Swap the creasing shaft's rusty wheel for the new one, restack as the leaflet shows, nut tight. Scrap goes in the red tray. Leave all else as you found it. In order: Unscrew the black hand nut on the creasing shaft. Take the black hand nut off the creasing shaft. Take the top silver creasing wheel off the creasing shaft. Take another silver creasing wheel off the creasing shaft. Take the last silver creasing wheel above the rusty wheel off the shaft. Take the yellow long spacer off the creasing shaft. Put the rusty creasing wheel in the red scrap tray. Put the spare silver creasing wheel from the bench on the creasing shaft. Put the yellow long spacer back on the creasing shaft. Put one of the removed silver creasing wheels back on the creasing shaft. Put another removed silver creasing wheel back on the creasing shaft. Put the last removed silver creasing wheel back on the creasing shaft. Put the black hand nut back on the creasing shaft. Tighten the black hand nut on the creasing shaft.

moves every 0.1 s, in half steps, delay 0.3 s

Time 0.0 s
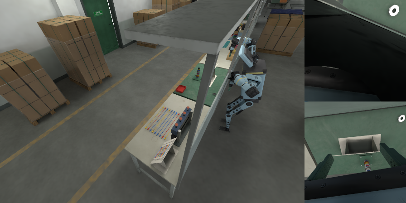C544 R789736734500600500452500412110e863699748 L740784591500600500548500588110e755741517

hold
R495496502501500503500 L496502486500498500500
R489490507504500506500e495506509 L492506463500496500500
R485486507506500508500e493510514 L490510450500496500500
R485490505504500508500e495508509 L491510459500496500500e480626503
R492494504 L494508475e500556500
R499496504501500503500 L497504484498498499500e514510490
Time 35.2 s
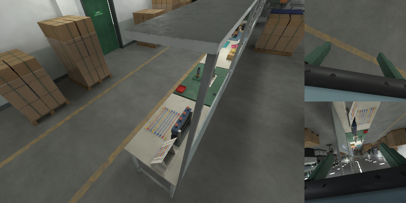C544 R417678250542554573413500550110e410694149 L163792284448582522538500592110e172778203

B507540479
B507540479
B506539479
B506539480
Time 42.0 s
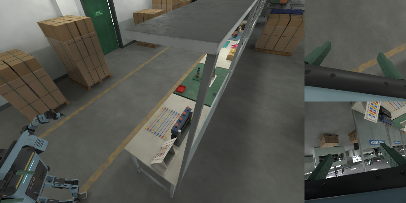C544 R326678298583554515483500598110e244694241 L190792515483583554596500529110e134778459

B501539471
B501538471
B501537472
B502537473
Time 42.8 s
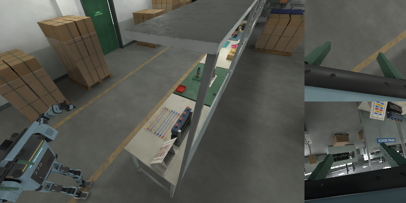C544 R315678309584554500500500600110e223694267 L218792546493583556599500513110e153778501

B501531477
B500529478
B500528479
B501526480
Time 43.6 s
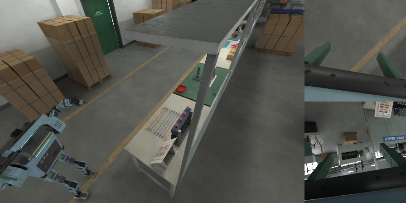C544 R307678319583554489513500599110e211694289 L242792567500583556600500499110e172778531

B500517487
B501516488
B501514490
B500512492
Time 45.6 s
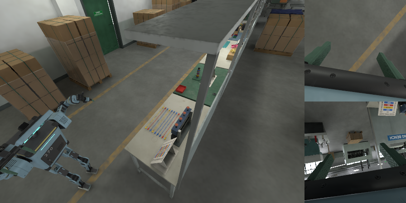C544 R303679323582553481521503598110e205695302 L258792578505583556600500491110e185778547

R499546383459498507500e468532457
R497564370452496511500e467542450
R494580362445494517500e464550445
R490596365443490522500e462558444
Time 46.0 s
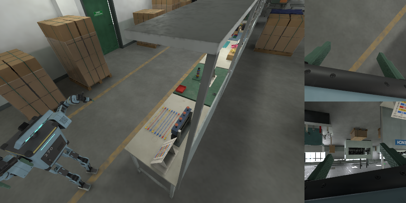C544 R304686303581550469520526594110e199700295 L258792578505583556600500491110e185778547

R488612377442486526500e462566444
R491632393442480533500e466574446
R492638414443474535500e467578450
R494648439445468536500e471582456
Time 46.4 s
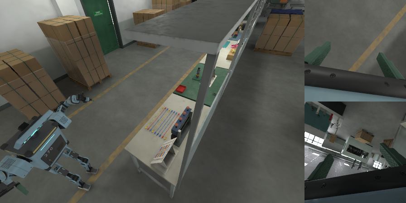C544 R302706274577545455506565576110e192713283 L258792578505583556600500491110e185778547

R497650465448464533500e475584462
R501644492453460530500e480582467
R504634514458460528500
R506620530462460523500
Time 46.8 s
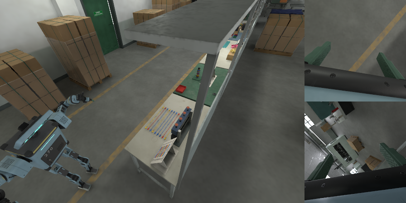C544 R301737260576545454473587541110e185730273 L258792578505583556600500491110e185778547

R505604540468462518500
R504584542474466514500
R503562539480474510500
R502542530487482506500
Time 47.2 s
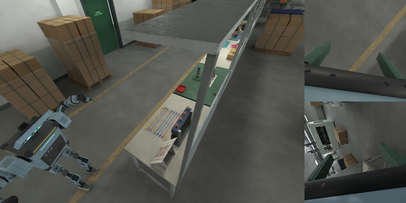C544 R302763266581547464451587504110e183747268 L258792578505583556600500491110e185778547

R502522518493490502500
R502508507
R500502500500498500500
hold
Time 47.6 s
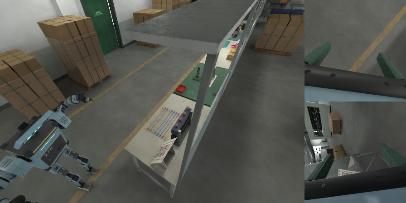C544 R303773272583547471448584486110e183753267 L258792578505583556600500491110e185778547

hold
hold
R499504502499500502500
R501514503495496502500
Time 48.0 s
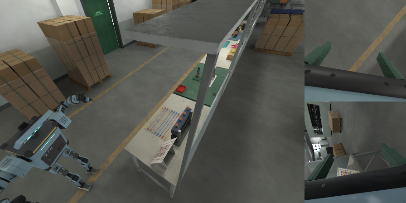C544 R303773272584547471448584486110e183755267 L258792578505582556600500491110e185778547

R501530504490492505500
R501546509485486505500
R502558518480480508500
R505570529476476508500
R506578542471470509500e506554500
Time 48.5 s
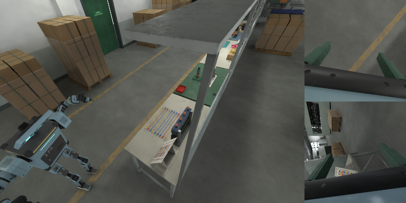C544 R303777273583548472447582481110e183756267 L258792578505583556600500491110e185778547

R511584559469464508500e512570502
R514584575466460507500e520574505
R515580595463454504500e523574508
R513586613463450502500e528578512
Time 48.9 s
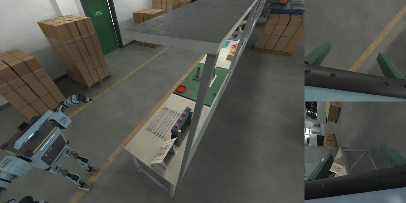C544 R304791279585548479447574457110e183766266 L258792578505582556600500491110e185778547

R512566627461448497500e533572516
R508560639460446492500e538570520
R506544646462446489500e541564523
R499536648463448485500e542560525
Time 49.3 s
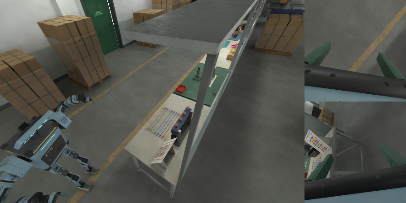C544 R307811302588547497469553421110e190787269 L258792578505582556600500491110e185778547

R494520644466450482500
R489514634469452480500
R485504620473458480500
R482500604479466482500
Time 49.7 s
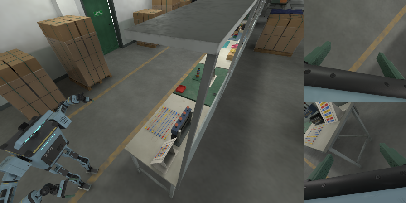C544 R308819329589542517503531405110e197797273 L258792578505582556600500492110e185778547

R483498583483472483500
R488498559488480487500
R491498537493488491500
R496498518497494497500
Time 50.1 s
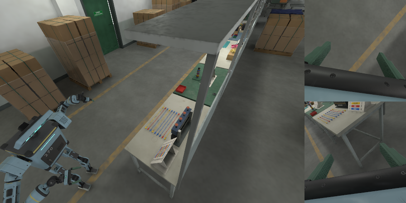C544 R304821358586534538538507408110e206807279 L258792578505582556600500491110e185778547

R499500504
hold
hold
hold
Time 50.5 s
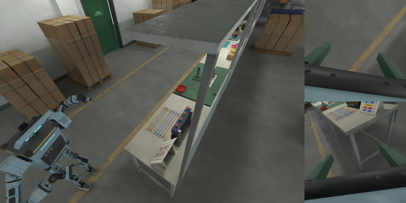C544 R303820365585531543545500411110e208809281 L258792578505582556600500491110e185778547

hold
L505506498498502499500
L512512491496504499500
L517520487492506499500e512514502
L526526481490508499500e518522502
Re501496496 L534532476488510498500e522524504
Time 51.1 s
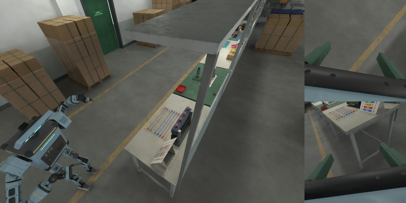C544 R303820364585531543545500411110e208808281 L259793577505583556600500491110e186779547

L540538470484512497500e527528503
L545538463482514496500e528528504
L552544455482518498500e535534502
L558540449480520495500e537534503
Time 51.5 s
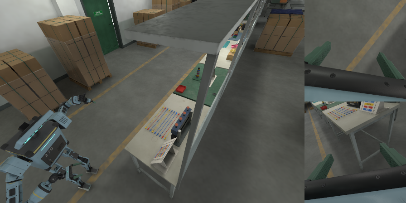C544 R303820364585531543545500411110e208808280 L265799573510587548599497484110e190784548

L564540440479522495500e542530502
L566542432478524496500e549534500
L570530427479526495500e555530500
L570530423479526495500e555528500
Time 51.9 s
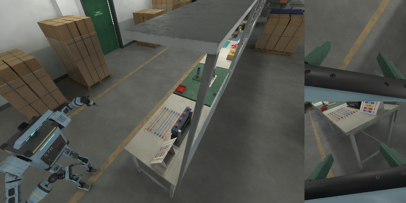C544 R303821364585531543545500411110e208808280 L277809563518593534596492472110e198791549

L569524418479528495500e558526499
L567514413480530495500e561522496
L565506411483530494500e563514497
L561504411483530494500e561510496
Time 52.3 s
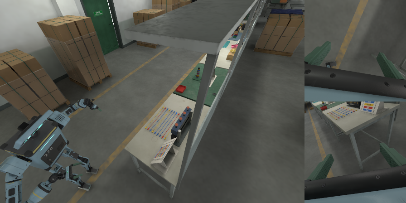C544 R303821364585532543545500411110e208808280 L292816547525596515588483457110e210797549

L556502414484528497500e561508496
L551490416485528495500e561500496
L546490419487528495500e557496495
L540488423491526497500e555494494
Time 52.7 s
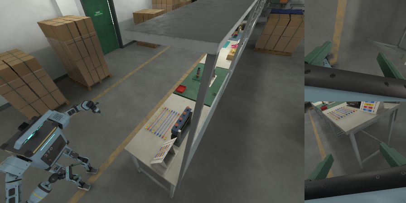C544 R303821364585531543545500411110e208808280 L305817528530595496576474441110e224799548

L534484429492524497500e553488495
L529486436492522497500e546486497
L524482443492520497500e541484498
L520482450494518498500e537482496
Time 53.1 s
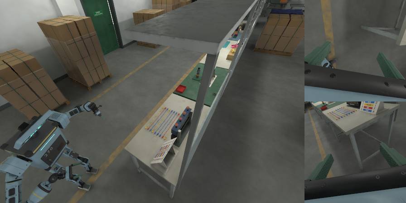C544 R303820364585531543545500411110e208808280 L314815513530594484564467431110e233797547

L515484457496516499500e533480497
L513486462496514499500
L511488468498512499500
L509486474498510499500
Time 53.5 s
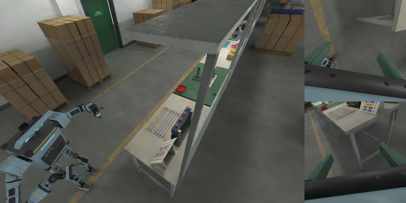C544 R303820364585531543545500411110e208808280 L320811499528593475551463422110e244792547

L507488479498508499500e517482500
L506490483498508499500e512482502
L505492487500506500500e510484501
L501494490500504500500e506488500
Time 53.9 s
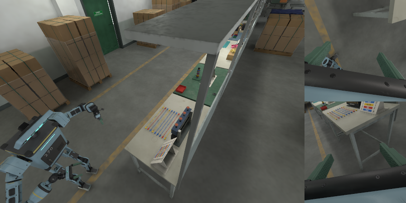C544 R303820364585531543545500411110e208808280 L322808493526592471545462419110e249788547

L502496494e504492501
L501498496500502500500e502496501
hold
hold
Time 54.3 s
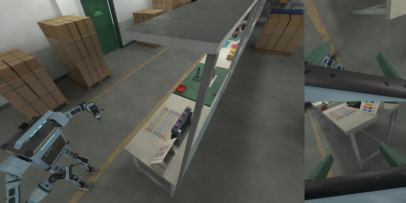C544 R303820364585531543545500411110e208808280 L323807490525592470541462417110e251786547

hold
hold
hold
hold
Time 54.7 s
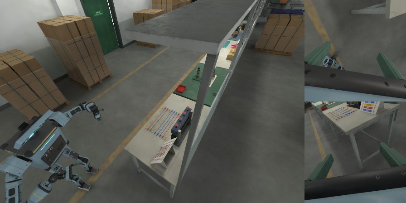C544 R303821364585531543545500411110e208808280 L323806490525592470541462417110e251785547

L501502496498502499500
L501504490497502501500
L502506484495502502500
L504506476492504504500
L506508470492506506500
L507508462490508505500e525514483
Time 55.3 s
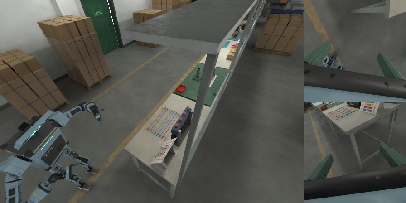C544 R303820364585531543545500411110e208808280 L323807488524592468540461417110e252787546

L506508453490510505500e526514481
L507508445489512507500e532518475
L508504435487514506500e538518469
L509504427487516506500e544516465
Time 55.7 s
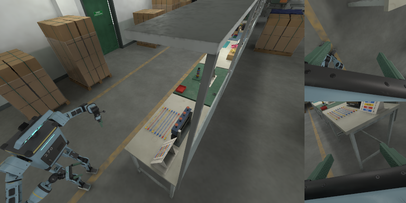C544 R303821364585531543545500411110e208808280 L324809481519590461537457418110e257791542

L506500422489518507500e548512460
L505496415489520507500e554508455
L503490408492524506500e557500452
L500488404494526504500e559494447
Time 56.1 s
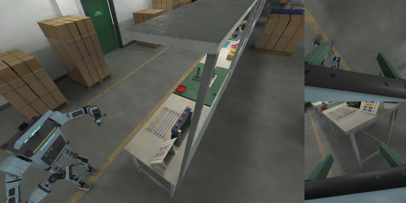C544 R303821364585531543545500411110e208808280 L326810467510587452531452418110e267794535

L495480401495526502500e560484443
L490480401499528502500e560478438
L488478402502528501500e561468437
L486474406504528499500e557458435
